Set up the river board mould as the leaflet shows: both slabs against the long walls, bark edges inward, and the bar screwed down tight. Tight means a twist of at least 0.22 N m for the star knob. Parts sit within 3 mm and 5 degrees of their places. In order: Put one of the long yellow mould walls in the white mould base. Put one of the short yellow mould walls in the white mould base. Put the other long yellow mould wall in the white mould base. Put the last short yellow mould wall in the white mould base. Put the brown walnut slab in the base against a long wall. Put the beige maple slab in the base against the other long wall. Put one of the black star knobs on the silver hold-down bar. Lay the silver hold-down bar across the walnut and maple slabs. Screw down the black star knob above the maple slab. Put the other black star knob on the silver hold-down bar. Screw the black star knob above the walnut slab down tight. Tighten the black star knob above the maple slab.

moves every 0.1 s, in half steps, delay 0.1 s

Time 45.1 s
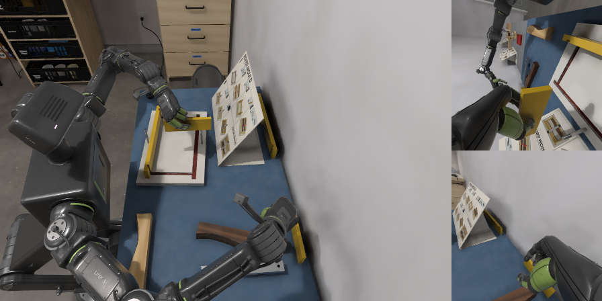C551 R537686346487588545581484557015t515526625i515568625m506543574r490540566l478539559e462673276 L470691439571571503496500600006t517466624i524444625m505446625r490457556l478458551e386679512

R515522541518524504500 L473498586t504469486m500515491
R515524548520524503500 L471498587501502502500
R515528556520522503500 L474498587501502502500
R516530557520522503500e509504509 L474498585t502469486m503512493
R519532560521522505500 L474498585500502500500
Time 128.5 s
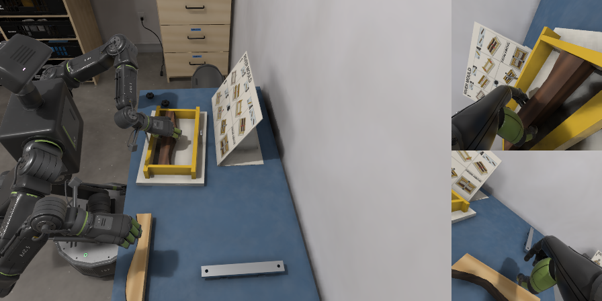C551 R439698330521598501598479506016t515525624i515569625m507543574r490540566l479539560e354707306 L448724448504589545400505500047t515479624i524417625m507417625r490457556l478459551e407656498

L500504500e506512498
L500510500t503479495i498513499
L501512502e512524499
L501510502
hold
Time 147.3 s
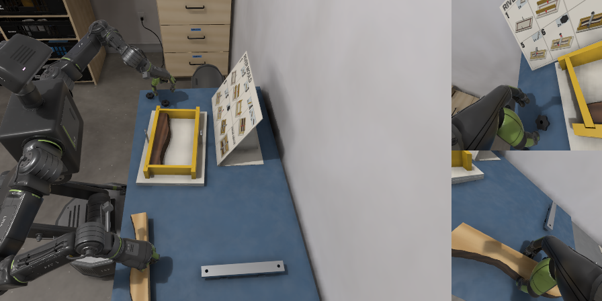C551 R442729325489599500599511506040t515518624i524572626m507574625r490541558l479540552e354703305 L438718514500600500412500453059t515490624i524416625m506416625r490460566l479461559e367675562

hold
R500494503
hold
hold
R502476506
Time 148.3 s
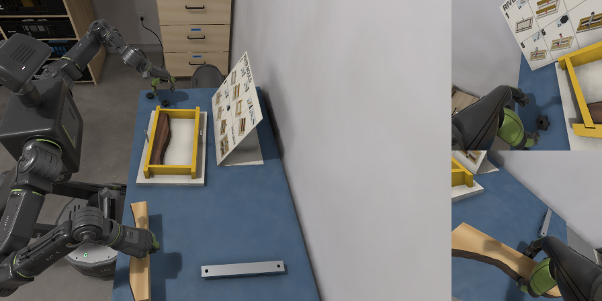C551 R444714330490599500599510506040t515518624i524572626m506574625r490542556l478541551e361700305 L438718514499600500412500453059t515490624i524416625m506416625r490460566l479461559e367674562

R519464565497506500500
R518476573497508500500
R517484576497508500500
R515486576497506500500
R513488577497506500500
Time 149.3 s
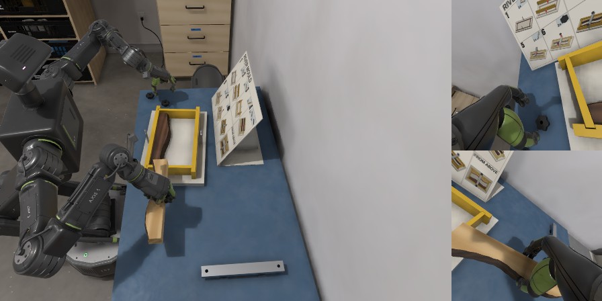C551 R453706369489599496599510493039t515518624i524572626m506574625r490542556l478541551e392682311 L438718514499600500412500453059t515490624i524416625m506416625r490460566l479461559e367674562

R509494577499506498500
R506492574497506500500
R507494576498504501500
R509494575500504500500
R506496574
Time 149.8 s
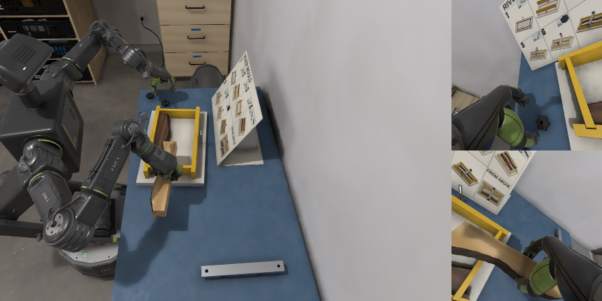C551 R456705390489599495599510488039t516518624i524572626m506573625r490543556l478542551e409672323 L438718514499600500412500453059t515490624i524416625m506416625r490460566l479461559e367675562

R505496575
R506494574e543472560
R507494576
R506498577 L497498500
R504500578
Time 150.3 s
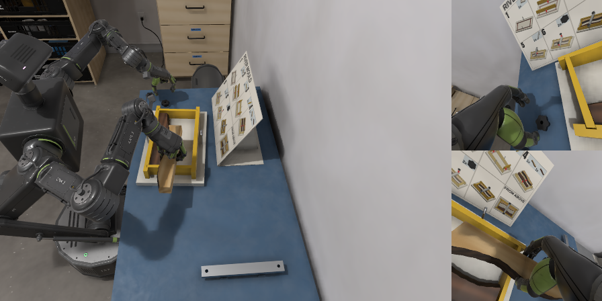C551 R458705413489599495599510487039t516518624i524571626m506573625r490543556l478542551e424665343 L438718514499600500412499453059t515490624i524416625m506416625r490460566l479461559e367674562

R503498576
R502496575e524482571
R501498573t501529492
R500500572
R501504566
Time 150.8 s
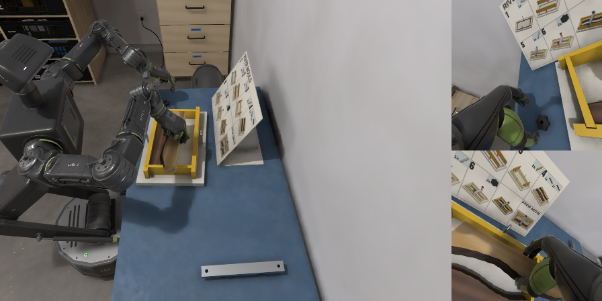C551 R459706432489599495599510487039t516518624i524571626m506573625r490543556l478542551e431662359 L438718514499600500412499453059t515490624i524416625m506416625r490460566l479461559e367675562

R499508557
R500508544
R499506530
R498500514
hold
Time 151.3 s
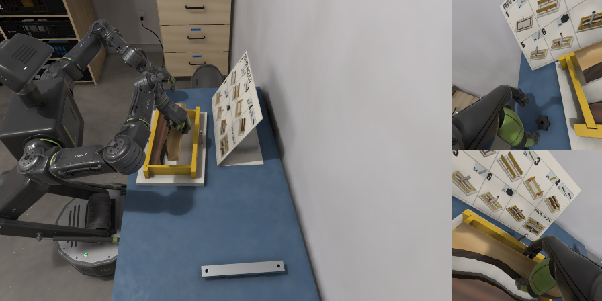C551 R460709446489599495599510487039t515518624i524571626m506574625r490543556l478542551e434662374 L438718514499600500412499453059t515490624i524416625m506416625r490460566l479461559e366675562

hold
hold
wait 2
R499496496
hold
hold
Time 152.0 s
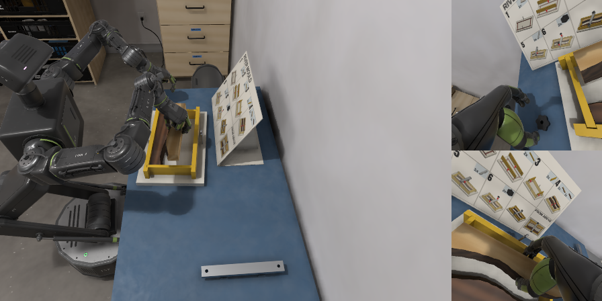C551 R460708445490599495599510487039t515518624i524571626m506574625r490543556l478542551e434662374 L438718514499600500412499453059t515490624i524416625m506416625r490460566l479461559e366675562

hold
R497504500
R496512501
R496518501500498500500e502502503
R497518502
R497514502
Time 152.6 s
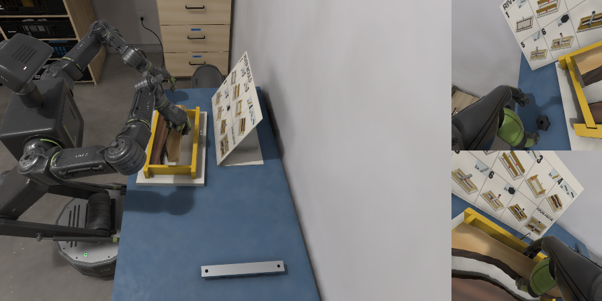C551 R459711446490599495599510488039t515518624i524571626m506574625r490543556l478542551e435663374 L438718514499600500412499453059t515490624i524416625m506416625r490460566l479461559e366674562

R497510502
R498504501
R498500501502500499500
R498498501503500500500
R498498501
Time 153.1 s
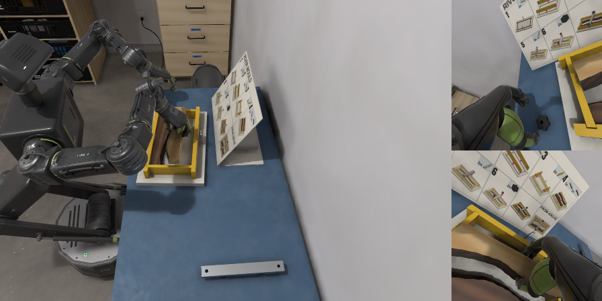C551 R459715447490599496599510488039t515518624i524571626m506574625r490543556l478542551e435664375 L438718514499600500412499453059t515490624i524416625m506416625r490460566l479461559e366674562

hold
hold
hold
R499498498502500499500
R500500497504500499500
R499502496504500499500
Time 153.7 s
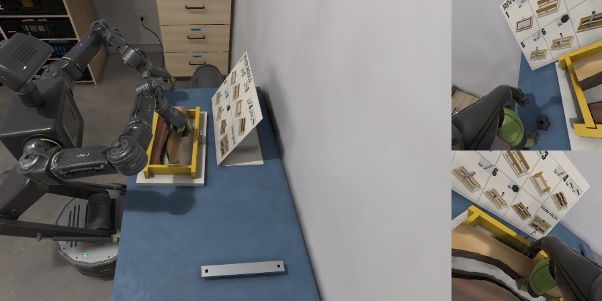C551 R459715447490599497599510488039t515518624i524571626m506574625r490543556l478542551e435664374 L438718514499600500412499453059t515490624i524416625m506416625r490460566l479461559e366674562

R499502496504500499500t504529493m500487495
R497508495504500499500
R497514495504500499500
R499516496
R499518496
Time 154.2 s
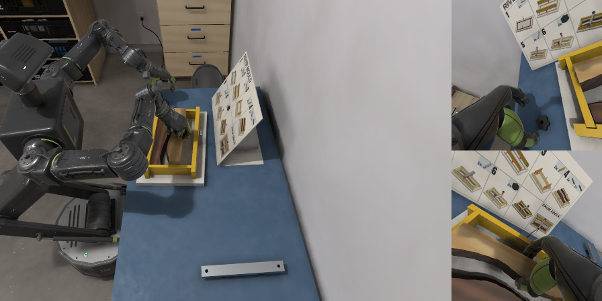C551 R459719446490600501599510488039t516518625i524571626m507573625r490543556l478542551e436667372 L438718514499600500412499453059t515490624i524416625m506416625r490460566l479461559e366674562

R498516497
R499514498
R499506498
hold
hold
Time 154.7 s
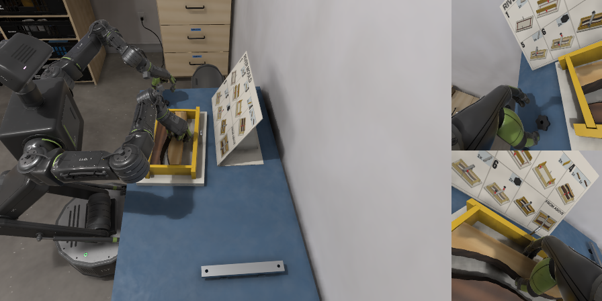C551 R459723446490600501599510488039t516518625i524571626m507573625r490543556l478542551e436669372 L438718514499600500412499453059t515490624i524416625m506416625r490460566l479461559e366674562

R499504498
R499510498
R499512498
R499508498
R499504498
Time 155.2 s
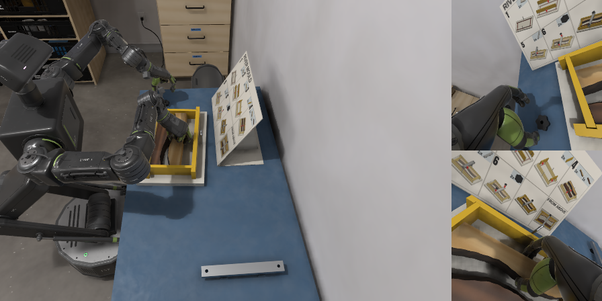C551 R459726446490600501599510488039t516518625i524571626m507573625r490543556l478542551e437671372 L438718514499600500412499453059t515490624i524416625m506416625r490460566l479461559e366674562

hold
hold
R499502498t501522495i498488497m499491497
Rt500508499i499496499m500497499
Rt500499500i500501500m500501500
Rt500497500i500503500m500503500
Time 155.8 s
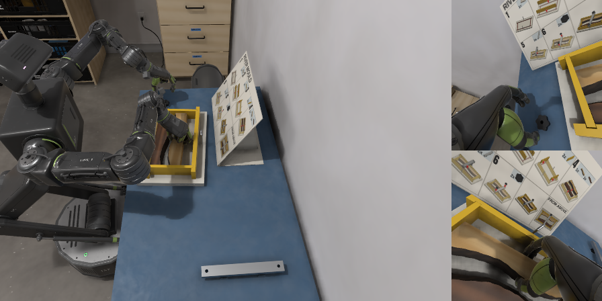C551 R460726446490599501599510488041t516517625i524572626m507574625r490543556l478542551e437671372 L438718514499600500412499453059t515490624i524416625m506416625r490460566l479461559e366674562

Rt500495500i500504500m500504500
Ri500507500m500506500r500500503l500498503
Rt500498500i500505500m500503500r500499504l501497504
Rt500501500r500498507l500499504
Ri499500500m500499500l500499503
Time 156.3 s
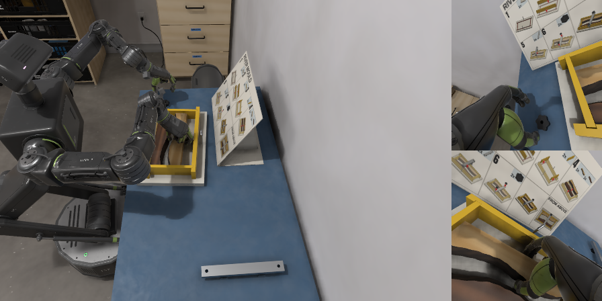C551 R459726446490599501599510488052t516513625i524579626m507580625r490542559l478540554e437671372 L438718514499600500412499453059t515490624i524416625m506416625r490460566l479461559e366674562

Ri500499500r500500503l500500502
Rr500500502
Rt499501500r500500502l501500502
hold
Rr500500502
Rr500499501l500500502
hold
R496494498499498488500
R493490497498498477500
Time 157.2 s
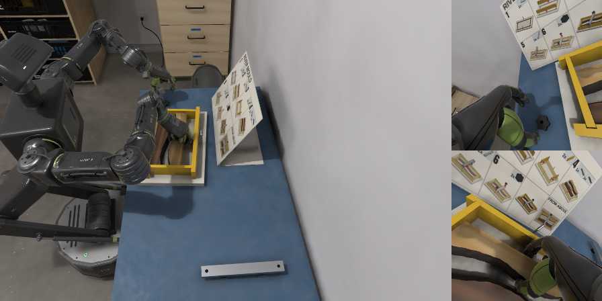C551 R460726446491600501599509488049t515515625i524579626m507579625r490540566l479540559e437671372 L438718514499600500412499453059t515490624i524416625m506416625r490460566l479461559e366674562

R492490499499500474500e496482508
R493492497499500474500
R493492497496498473500
R493492497496498473500
R492492496497500472500
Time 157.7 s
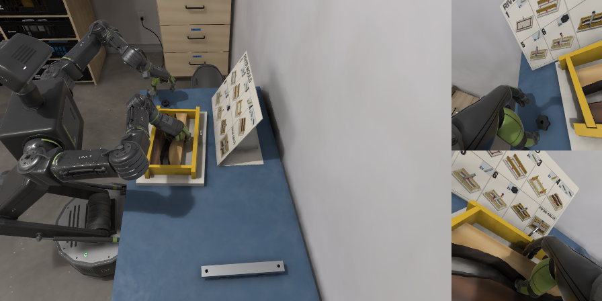C551 R459724446516599498598484490049t515515625i524579626m507579625r490540566l479540559e436667375 L438718514499600500412499453059t515490624i524416625m506416625r490460566l479461559e366675562

R490492497498500470500
R490492497498500470500e498488528
R490492497498500470500e494476533
R490492497496500471500e489468540
R495496496496500473500e487468541
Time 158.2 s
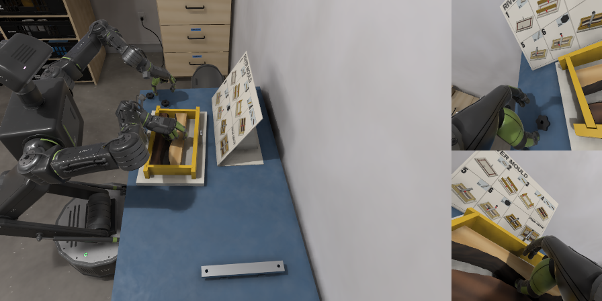C551 R458722446541591497591459491049t515515625i524579626m507579625r490540566l479540559e436664380 L438718514499600500412499453059t515490624i524416625m506416625r490460566l479461559e367674562

R507498495497500482500t500499500e490476527
R518500494e494484509
R527502496t501499500
R527500496
R525500497
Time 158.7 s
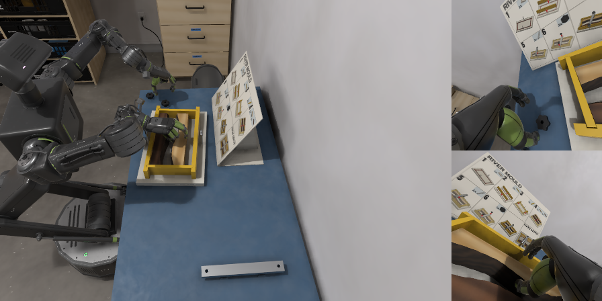C551 R461721445553585495585447492050t515514624i524579626m507579625r490540566l479540559e433658385 L438718514500600500412500453059t515490624i524416625m506416625r490460566l479461559e367674562

R522500499t500501500
R513498498
hold
hold
R499498498
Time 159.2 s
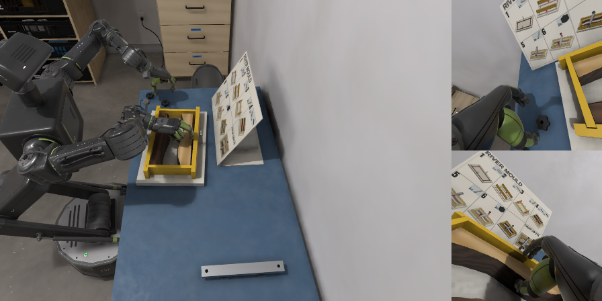C551 R466721445552585495585447492050t515514624i524579626m507579625r490540566l479540559e434659383 L438718514499600500412499453059t515490624i524416625m506416625r490460566l479461559e367674562

R500498500t500502500
R506498501
R514498502
R514498502
R508498501e497496502
R506498498
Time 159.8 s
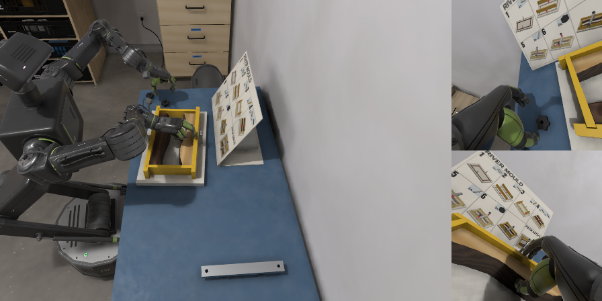C551 R468721446552585495585447492049t515514625i524579626m507579625r490540566l479540559e434659384 L438718514499600500412499453059t515490624i524416625m506416625r490460566l479461559e367674562

R503498498
hold
Rt501503499
Rt501504499
hold
Lt500499500
R502498496t501505500 Lt500494500i500503500m500503499
R502496496 Lt500497500m500503500
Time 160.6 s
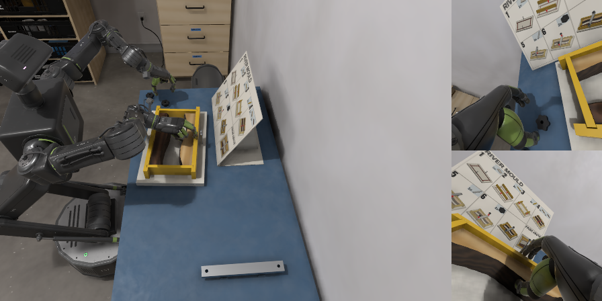C551 R469721446552585495585447492050t515513624i524579626m507579625r490540566l479540559e433659384 L438718514499600500412499453059t515490624i524416625m506416625r490460566l479461559e367675562

R492480496 Lt500493500i500503500m500503500
R481460494t501506500 Lt500501500i500501500m500501500
R482434488t500502501e482462478
R489420481t500498501
R491438474496488505500
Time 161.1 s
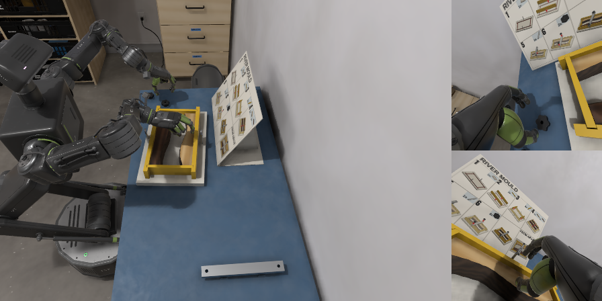C551 R466708444553585495584447492046t516517625i524579626m507579625r490540566l479540559e430651378 L438718514500600500412499453053t515487624i523419625m506419625r490460566l479461559e367674562

R492470469495476511500 L496498498
R494484460495470513500t500498500 L488498504500498500500
R495486455494470512500e470500403 L474498511500496500500
R492488451494470512500 L458498517500492500500
R492490447494470512500 L452500522502492499500
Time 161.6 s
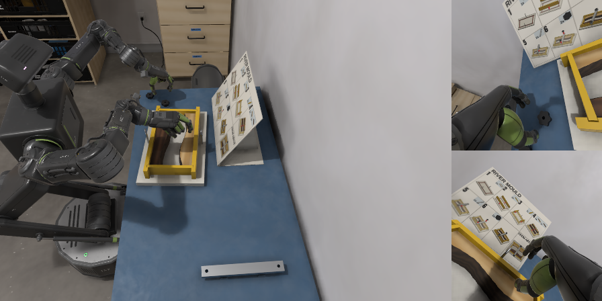C551 R465704435544590501589456515049t515515625i524579626m507579625r490540566l479540559e425650359 L434718516499600500413499451054t515487624i523419625m506419625r490460566l479461559e364675563

R496492439494470512500 L451502525502492499500
R501494436493470515500 L453506527500490500500
R502494434493470515500e446534411 L454512525500488500500
R503496436494470512500 L456518524500486500500
R506496437494468512500 L464528521500484500500
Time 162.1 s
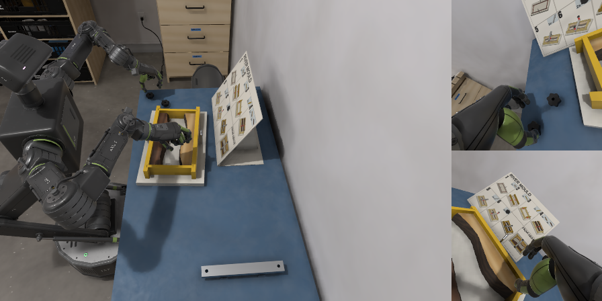C551 R464702417530595507584470545049t515515625i524579626m507579625r490540566l479540559e409660328 L420721524501600500419501442054t515488624i523419625m506419625r490460566l479461559e349679568

R508496435492468513500 L473536514500484500500
R509494434493470510500 L486540505
R514496433493470507500 L496540501
R516498432491468504500 L499534498
R517502431491466501500 L499524498
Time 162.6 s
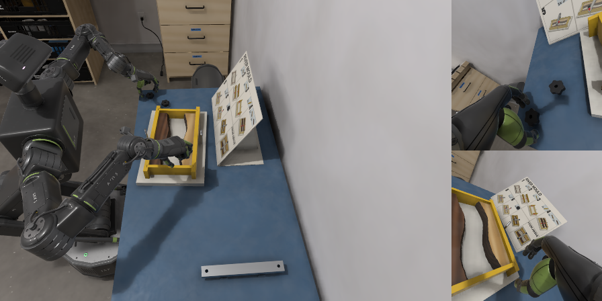C551 R467702401520598508571480567049t515515625i524579626m507579625r490540566l479540559e400669318 L416731526501600500423501436054t515488624i523419625m506419625r490460566l479461559e346683569

R518506428490466500500
R518508426490466500500
R519510427492468499500 L500498500
R521514426492468499500e495506496
R524514424490466500500
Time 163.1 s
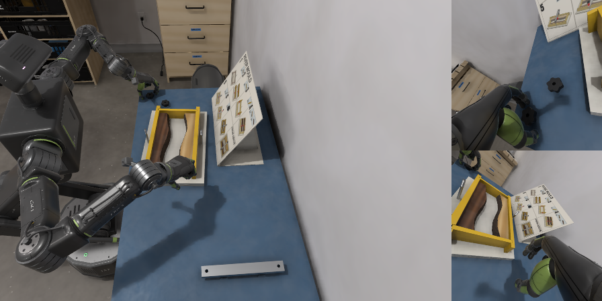C551 R472705378518598506544487589049t515515625i524579626m507579625r490540566l479540559e395677313 L416733526501600500423501436054t515488624i523419625m506419625r490460566l479461559e347684569

R526512420489466498500
R527516417489468498500
R526516415492468499500
R527516417492468499500
R529516417490470500500
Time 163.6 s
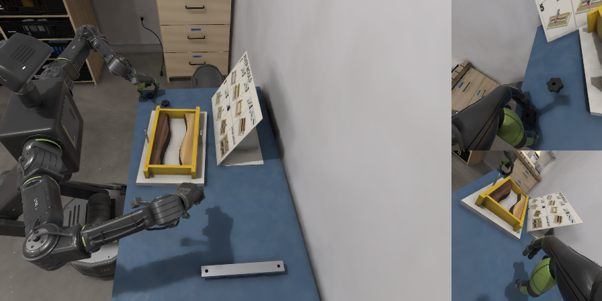C551 R479709357517598504518493598049t515515625i524579626m507579625r490540566l479540559e398677315 L416733525501600500423501436054t515488624i523419625m506419625r490460566l479461559e347684569

R530518425490472500500e546482533
R527516434492476499500
R522510448494482499500
R514506461494488499500
R505502479
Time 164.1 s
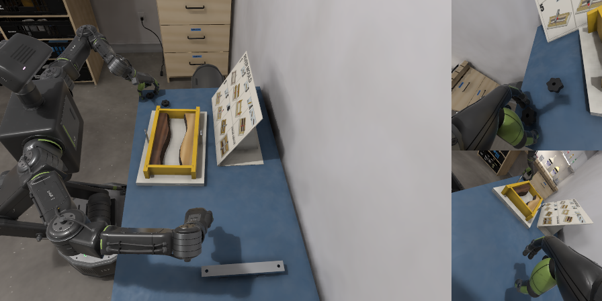C551 R486713339517599502495498600049t515515625i524579626m507579625r490540566l479540559e410675323 L416733526501600500423501436054t515488624i523419625m506419625r490460566l479461559e347684569

R499498496497498500500
hold
hold
hold
hold
hold
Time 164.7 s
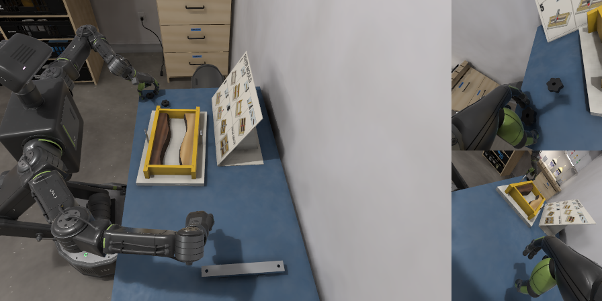C551 R487714338517599501493500600049t515515625i524579626m507579625r490540566l479540559e412675325 L416733526501600500423501436054t515488624i523419625m506419625r490460566l479461559e347684569

R498498504 L497498500
hold
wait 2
L499502506501498502500t500498500i500501500m500501500
L499504508t500490500i500505500m500504500r500500499l500500499
L499502508t500497500i500501500m500501500r500500501l500500501
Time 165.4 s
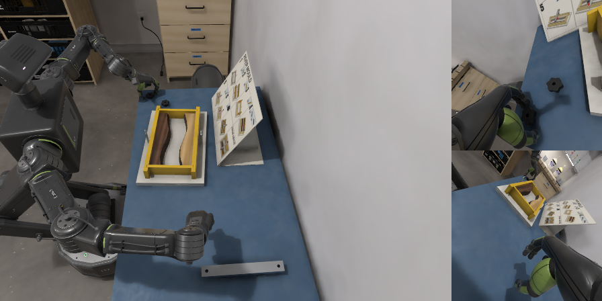C551 R487714338517599501493500600049t515515625i524579626m507579625r490540566l479540559e412675325 L416733526500600501424500435052t515487624i523419625m506419625r490460566l479461559e347684569

L498500504t501490499i500505499m500505499r500500499l500500499
Lt500501500i500502500m500502500r500500501l500500501
Lt500494500i500504500m500503500r500500499l500500499
Lt499498501i500504501m500504501r500500501l500500501
Li500504500
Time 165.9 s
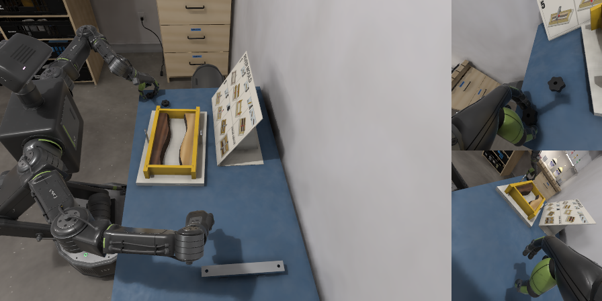C551 R487714338517599501493500600049t515515625i524579626m507579625r490540566l479540559e412675325 L416734527500600501424500435041t515480624i523424625m506424625r490460566l478461559e347684569

Lt500497500i500505500m500504500
Lt500496500i500505500m500505500
Lt500495500i500505500m500505500
Lt500501500i500499500m500502500
Lt501493498i500503499m500502499r500500499l501500499
